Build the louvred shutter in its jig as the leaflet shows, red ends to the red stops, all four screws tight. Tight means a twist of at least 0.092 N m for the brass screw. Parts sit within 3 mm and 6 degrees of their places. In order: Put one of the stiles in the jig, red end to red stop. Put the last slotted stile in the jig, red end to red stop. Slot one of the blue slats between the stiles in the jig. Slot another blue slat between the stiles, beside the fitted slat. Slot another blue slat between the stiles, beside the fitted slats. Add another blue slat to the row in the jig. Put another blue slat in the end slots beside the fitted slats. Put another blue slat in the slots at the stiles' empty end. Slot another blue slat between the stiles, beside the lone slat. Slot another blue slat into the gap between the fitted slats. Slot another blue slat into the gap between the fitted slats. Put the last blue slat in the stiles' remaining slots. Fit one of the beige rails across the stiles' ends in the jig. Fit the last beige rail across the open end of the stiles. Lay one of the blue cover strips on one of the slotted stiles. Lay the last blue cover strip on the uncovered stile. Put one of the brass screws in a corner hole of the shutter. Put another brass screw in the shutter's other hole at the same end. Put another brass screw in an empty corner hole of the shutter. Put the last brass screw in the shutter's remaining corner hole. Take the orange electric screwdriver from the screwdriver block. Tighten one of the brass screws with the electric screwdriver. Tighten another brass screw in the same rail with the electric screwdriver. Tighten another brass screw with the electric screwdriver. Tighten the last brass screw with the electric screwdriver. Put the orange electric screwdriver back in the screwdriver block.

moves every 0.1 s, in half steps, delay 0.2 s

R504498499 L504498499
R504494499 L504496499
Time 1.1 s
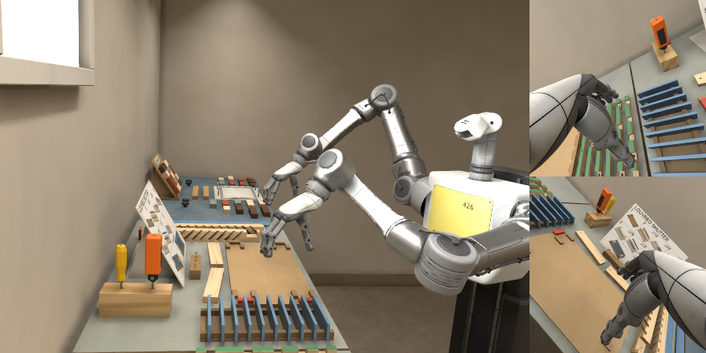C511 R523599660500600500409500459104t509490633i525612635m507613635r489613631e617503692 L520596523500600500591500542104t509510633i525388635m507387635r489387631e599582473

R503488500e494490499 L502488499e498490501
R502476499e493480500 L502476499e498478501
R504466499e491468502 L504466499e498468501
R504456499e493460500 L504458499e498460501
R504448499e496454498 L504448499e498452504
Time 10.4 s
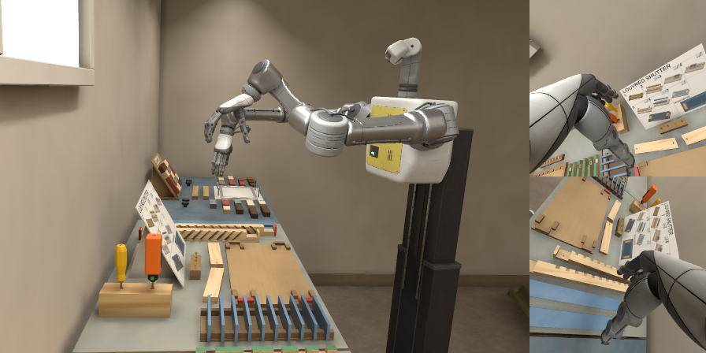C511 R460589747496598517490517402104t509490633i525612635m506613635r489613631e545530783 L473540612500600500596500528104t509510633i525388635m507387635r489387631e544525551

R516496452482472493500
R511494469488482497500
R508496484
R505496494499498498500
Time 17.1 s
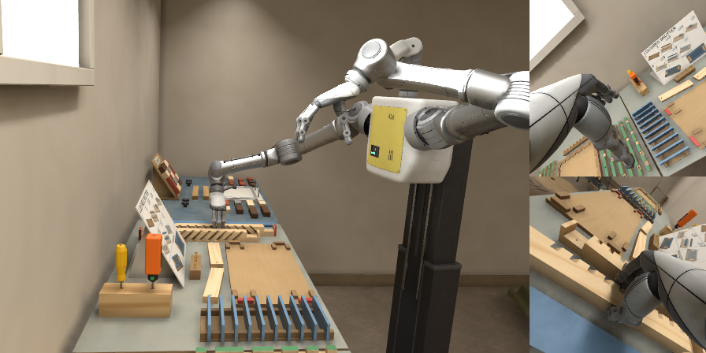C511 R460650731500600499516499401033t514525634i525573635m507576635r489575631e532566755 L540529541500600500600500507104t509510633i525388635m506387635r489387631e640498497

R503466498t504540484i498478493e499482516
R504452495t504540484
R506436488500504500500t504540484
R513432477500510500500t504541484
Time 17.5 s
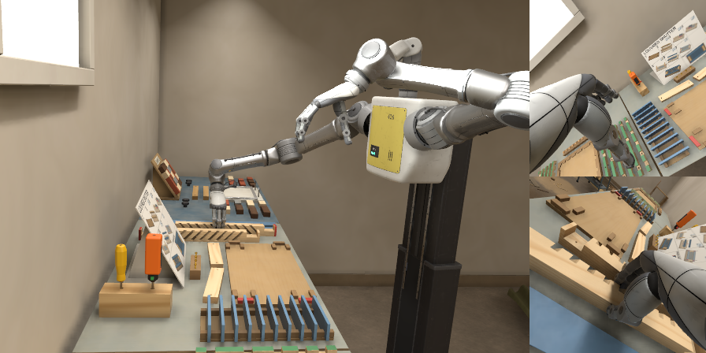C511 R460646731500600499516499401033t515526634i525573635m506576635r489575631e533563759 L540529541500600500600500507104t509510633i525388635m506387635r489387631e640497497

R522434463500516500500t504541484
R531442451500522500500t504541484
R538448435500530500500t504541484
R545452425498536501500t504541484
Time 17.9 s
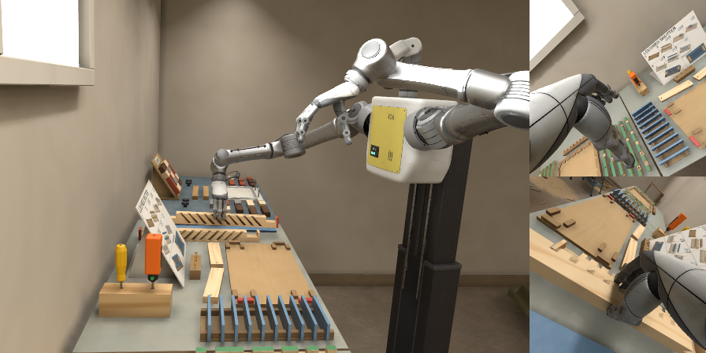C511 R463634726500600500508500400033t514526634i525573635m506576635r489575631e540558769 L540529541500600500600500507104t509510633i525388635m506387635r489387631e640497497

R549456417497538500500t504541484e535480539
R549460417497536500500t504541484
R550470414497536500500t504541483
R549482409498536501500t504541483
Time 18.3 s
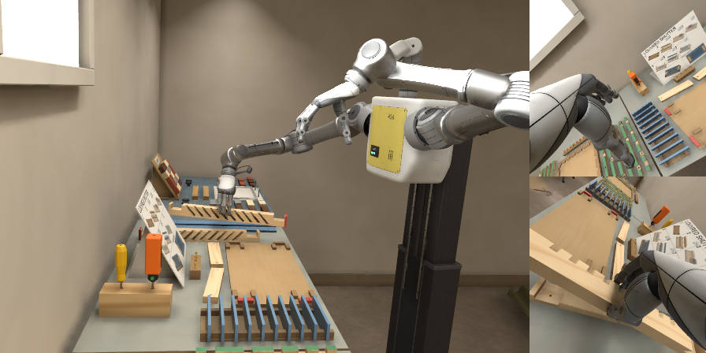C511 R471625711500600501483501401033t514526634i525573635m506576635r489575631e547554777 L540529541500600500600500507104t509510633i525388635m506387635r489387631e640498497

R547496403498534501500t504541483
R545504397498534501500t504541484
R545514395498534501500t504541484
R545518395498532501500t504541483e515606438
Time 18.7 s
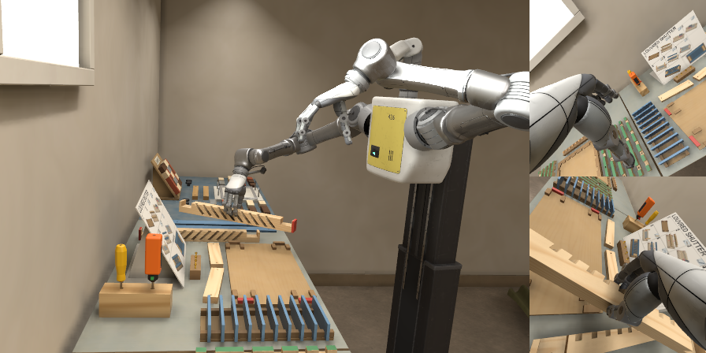C511 R480622692500600501460501408033t515526634i525573635m506576635r489575631e550561776 L540529541500600500600500507104t509510633i525388635m506387635r489387631e640498497

R549520394498532501500t504541483
R551518395498534501500t504541483
R552518397498534501500t504541483
R549516399500532500500t504541483
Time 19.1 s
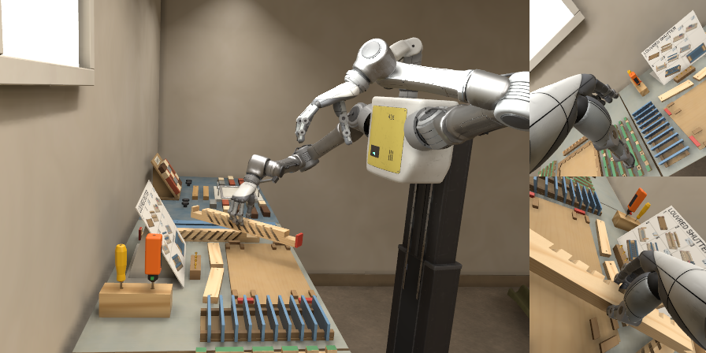C511 R489626671500600500439500420033t514526634i525573635m506576635r489575631e554582762 L540529541500600500600500507104t509510633i525388635m506387635r489387631e640498497

R547516398501532502500t504541483
R543516396501532502500t504541483
R545518402501534502500t504541483
R548520412502534499500t504541483
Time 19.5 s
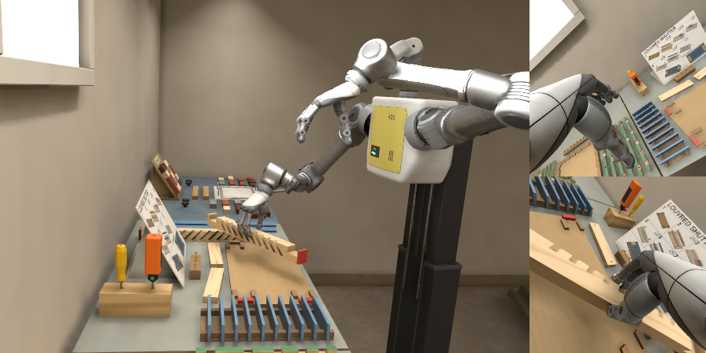C511 R498629653499600499424499435033t515526634i525573635m506576635r489575631e557596747 L540529541500600500600500507104t509510633i525388635m506387635r489387631e640498497

R558518435502534499500t504541483
R570512456500534500500t504541483i497478492m500488496
R585508482501534502500t504541483
R595506505501534502500t504541483e578530467
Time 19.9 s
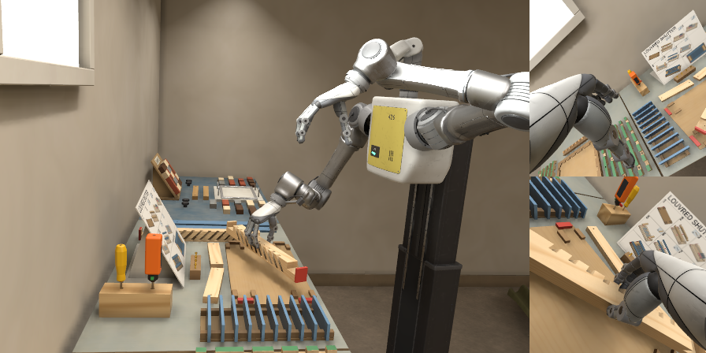C511 R509634634500600500409500457033t515526634i525573635m506576635r489575631e568610721 L540529540500600500600500507104t509510633i525388635m506387635r489387631e640498497

R590508519502532499500t504540483e576522484
R577510524502528499500t504540483e569516492
R556516520502520499500t504540483e555510496
R541520514502512499500t504540484e540508499
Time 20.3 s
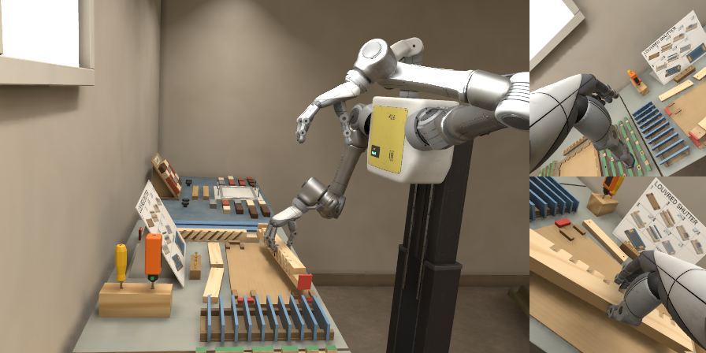C511 R526635634499600499402499480033t515526634i525573635m506576635r489575631e583615718 L540529540500600500600500507104t509510633i525388635m506387635r489387631e640498497

R522522509502506499500t504540484e521504501
R509518505t504540484
R501512504502500499500t504540484
R501506504t504540484
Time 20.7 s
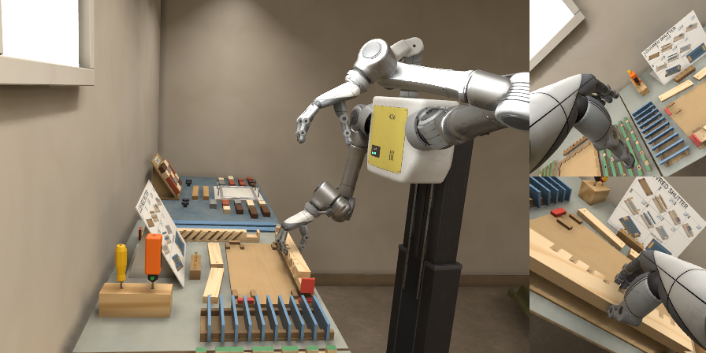C511 R533639636499600500401499488033t515526634i525573635m506576635r488575631e589616718 L540529540500600500600500507104t509510633i525388635m506387635r489387631e640498497

Rt504540484
Rt504540484
Rt503540484
Rt503540484
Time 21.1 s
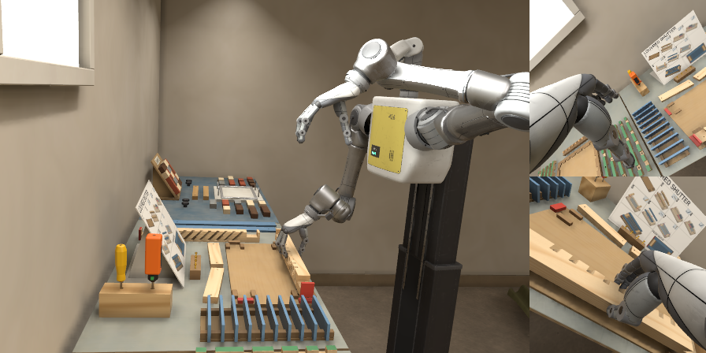C511 R533641637499600501401500488033t515526634i525573635m506576635r488575631e590616719 L540529540500600500600500507104t509510633i525388635m506387635r489387631e640498497

Rt503540484
Rt503540484
R501498504t503540484
Rt503540484
Rt503540484
Rt503540484
Rt503540484
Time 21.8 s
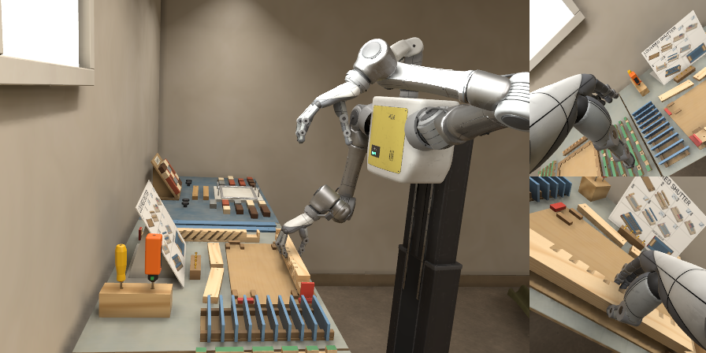C511 R533641637500600501401500488033t515526634i525573635m506576635r488575631e590616719 L540529540500600500600500507104t509510633i525388635m506387635r489387631e640498497

Rt503540484
R500498503t503540484
R499500506497500500500t503540484
R498504507496500498500t503540484
R499506508496502498500t503540484
R500508507496502498500t503540484
R501508504t503540484
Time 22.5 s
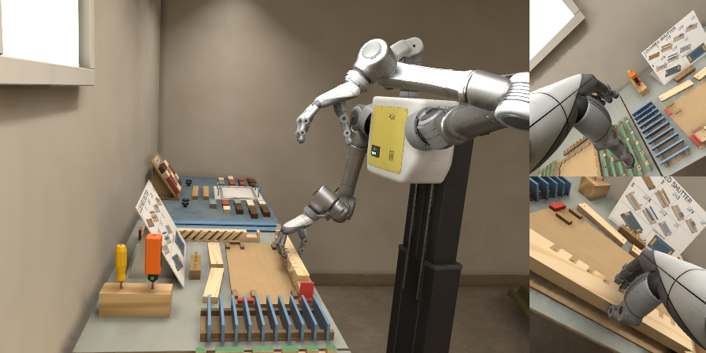C511 R532643638501600499401500488033t515526634i525573635m506576635r488575631e590615720 L540529540500600500600500507104t509510633i525388635m506387635r489387631e640498497

R500508503t503540484
R500508503t503540484
R500508503t503540484i498479493
R500508503t503540484
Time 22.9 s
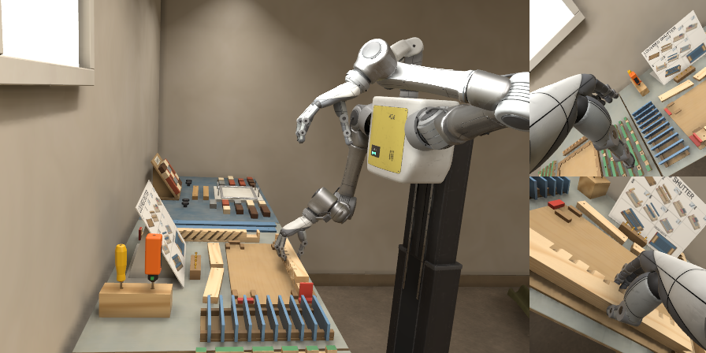C511 R532645638501600498401501489033t515526634i525573635m506576635r488575631e591615721 L540529540500600500600500507104t509510633i525388635m506387635r489387631e640498497

R501508502t503540484
Rt503540484
Rt503540484
Rt503540484
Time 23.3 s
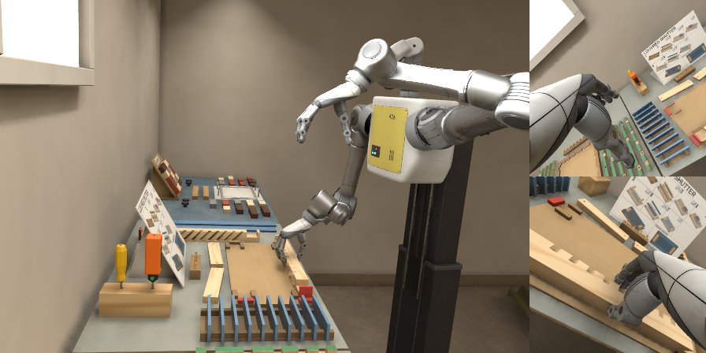C511 R532647638501600498401501489033t515526634i525573635m507576635r488575631e591615721 L540529540500600500600500507104t509510633i525388635m506387635r489387631e640498497

Rt502540484
R501504502t501528492i498486496m500492498r501496499
Rt500507499i500497500m500498500r500499500
R501506502t500499500i500501500m500501500r500501500
R501506502
R501502502i500501500m500501500r500501500
R502490503t500501500m500501500r500502500
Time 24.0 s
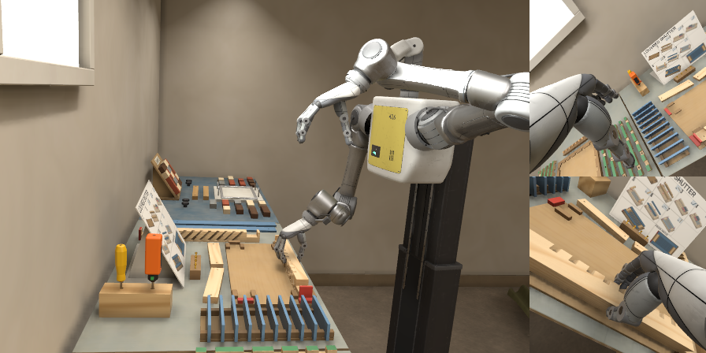C511 R532647638501600498401501489037t514523634i525575635m507577635r489576631e591615721 L540529540500600500600500507104t509510633i525388635m506387635r489387631e640498497

R501478504t500498499i500503500m500504500r500504500
R495466506500502500500t499494499i500508500m500507500r500507500e485498494
R483458511500506500500t498490499i500512499m500510500r500509500e477498487
R465454517500512500500t498491500i500511500m500510500r500511500e472498484
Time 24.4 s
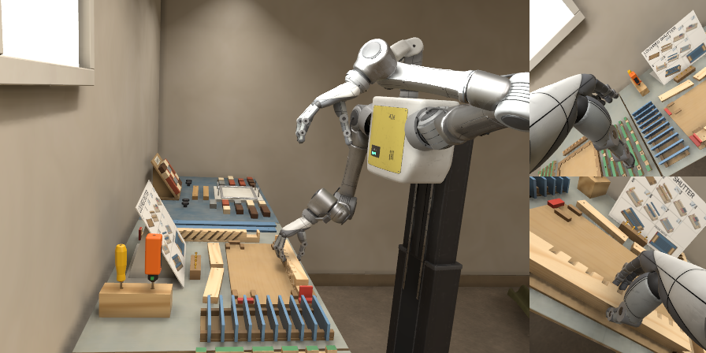C511 R532645638501600498401501489041t514521634i525577635m507580635r489579631e591616721 L540529540500600500600500507104t509510633i525388635m506387635r489387631e640498497

R447454526500518500500t499495501i500506500m500507500r500507500
R430456534500526500500m500503500r500503500
R418464538502532499500m500499500
R409470542503536500500
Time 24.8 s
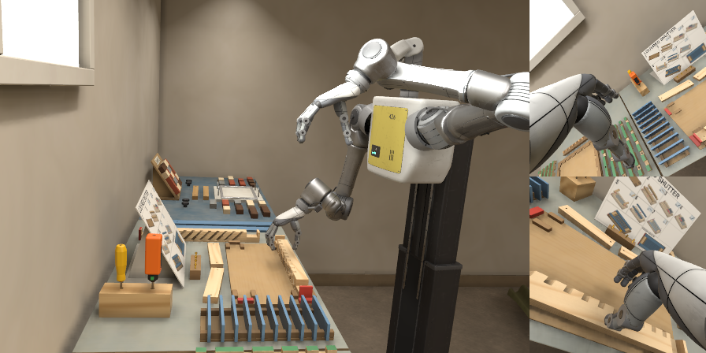C511 R521634643501600497400501502063t512511634i525589635m507591635r489590631e585615717 L540529540500600500600500507104t509510633i525388635m506387635r489387631e640498497

R403472545501538502500e441488470
R400476544501536502500
R402480543501536502500
R409482545501538502500
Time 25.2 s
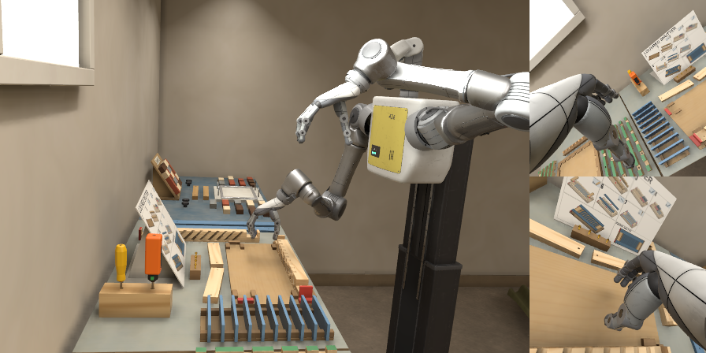C511 R504630650501600497403502524062t512512634i525589635m507590635r489590631e577614712 L540529540500600500600500507104t509510633i525388635m506387635r489387631e640498497

R416486552501538502500
R424492559502536503500e451482489
R430498567504536502500e455482497
R435502576503538500500e463482501
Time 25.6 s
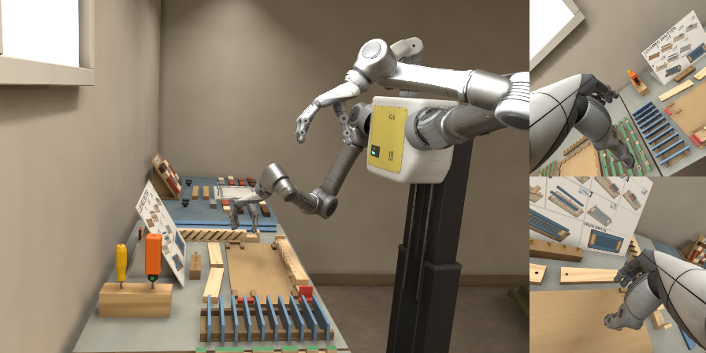C511 R484627661500600498414501551062t512512634i525590635m507590635r489590631e564610706 L540529540500600500600500507104t509510633i525388635m506387635r489387631e640498497

R440506579501538502500e466484501
R444506578501538502500e467484503
R447504576501538502500e463482501
R447500576501536502500
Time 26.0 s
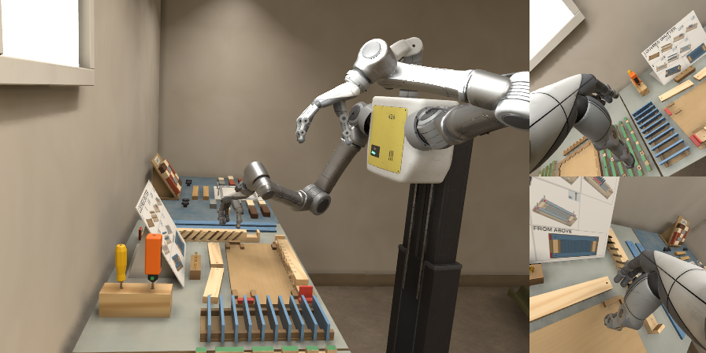C511 R471628676500600499430501572062t512512634i525590635m507590635r489590631e557607707 L540529540500600500600500507104t509510633i525388635m506387635r489387631e640498497

R447504579501536502500
R446508577503536500500
R442512572503538500500
R441514568501538502500
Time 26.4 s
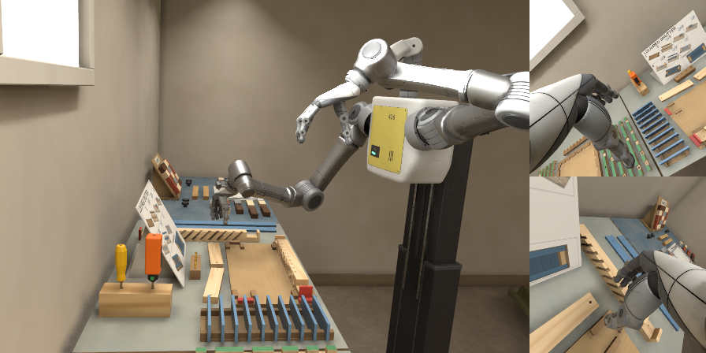C511 R460629691500600499451501587062t512512634i525590635m507590635r489590631e549602707 L540529540500600500600500507104t509510633i525388635m506387635r489387631e640498497

R440516564501536502500
R442514560501532502500
R449514552501528502500
R461520541501522502500
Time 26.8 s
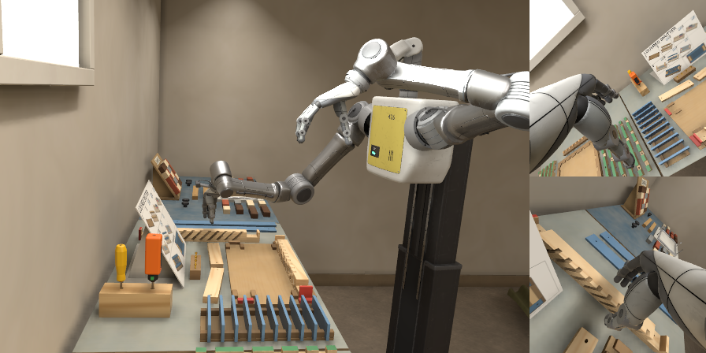C511 R448632704501600500475501597062t512512634i525590635m507590635r489590631e538594704 L540529540500600500600500507104t509510633i525388635m506387635r489387631e640498497

R473526531501516502500
R486528521501510502500
R497524512
R502518503
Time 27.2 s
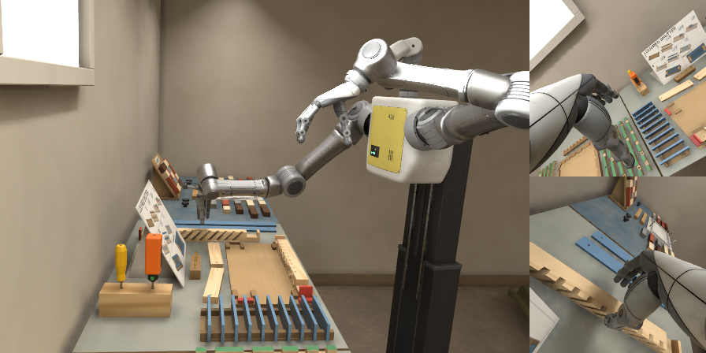C511 R441637710501600500487500599062t512512634i525590635m507590635r489590631e532588702 L540529540500600500600500507104t509510633i525388635m506387635r489387631e640497497

R503510500
R503504500
hold
hold
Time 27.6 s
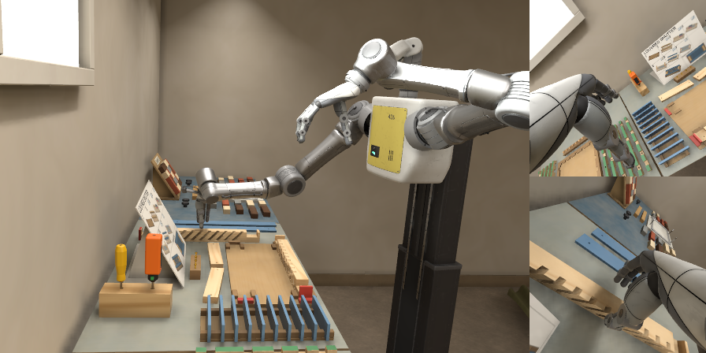C511 R441640711500600500488500599062t512512634i525590635m507590635r489590631e532588702 L540529540500600500600500507104t509510633i525388635m506387635r489387631e640497497

hold
R502506503
R504514505
R504526505
R505534504
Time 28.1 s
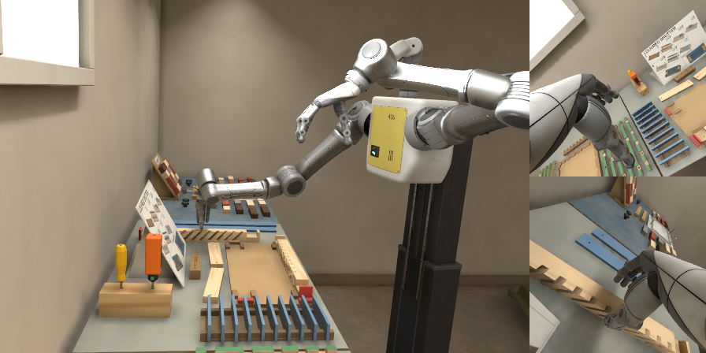C511 R441642711500600500488500599062t512512634i525590635m507590635r489590631e532588702 L540529540500600500600500507104t509510633i525388635m506387635r489387631e640497497

R506540501
R506540501
R504530499
R502518499
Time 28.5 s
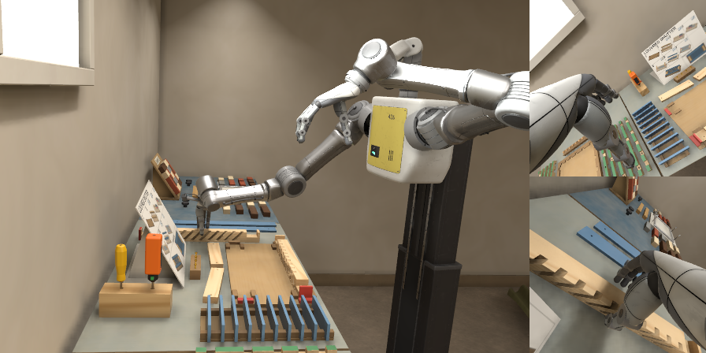C511 R442649711500600500488500599062t512512634i525590635m507590635r489590631e532589701 L540529540500600500600500507104t509510633i525388635m506387635r489387631e640497497

R502508499
hold
hold
R502498503500502500500
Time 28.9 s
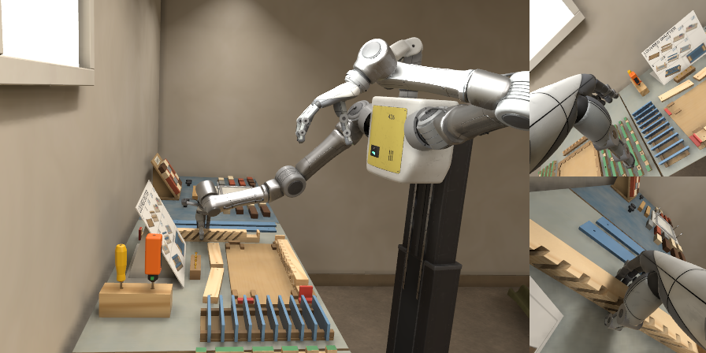C511 R442653710500600500488500599062t512512634i525590635m507590635r489590631e532588700 L540529540500600500600500507104t509510633i525388635m506387635r489387631e640497497

hold
hold
R501496502t500502500i500498500m500498500r500498500
Rt501505500i500495500m500495500r500495500
Ri500495500m500495500r500495500
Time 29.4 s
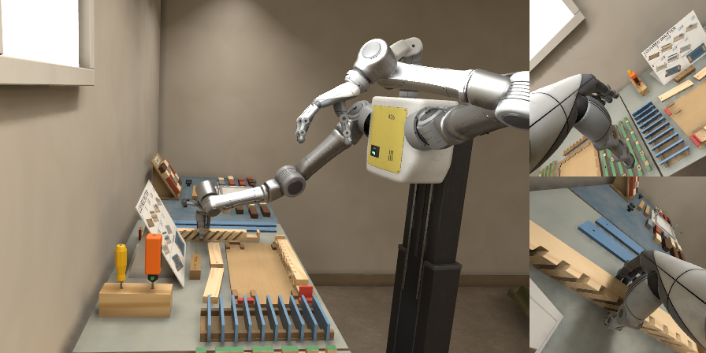C511 R442653711500600500489500599062t512512634i525589635m507590635r489590631e532588699 L540529540500600500600500507104t509510633i525388635m506387635r489387631e640497497

Rt501504500i500495500m500495500r500495500
Rt501504500i500495500m500495500r500495500
Rt501504500i500495500m500495500r500495500
Rt501504500i500495500m500495500r500495500
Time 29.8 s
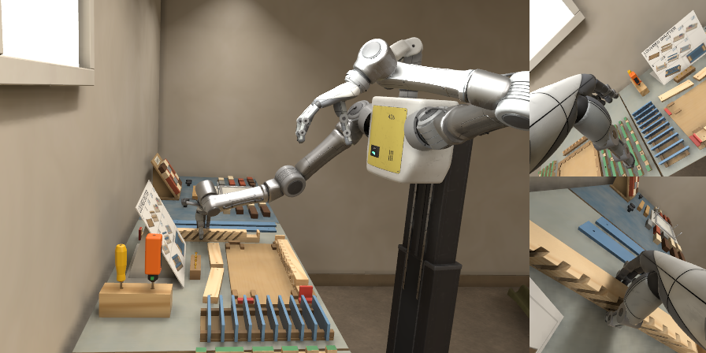C511 R442652710500600500488500599050t513517634i525583635m507584635r489584631e532588699 L540529540500600500600500507104t509510633i525388635m506387635r489387631e640497497

Rt501504500i500495500m500495500r500495500
Rt501504500i500495500m500495500r500495500
Rt501504500i500495500m500495500r500495500
Rt500501500i500499500m500499500r500499500
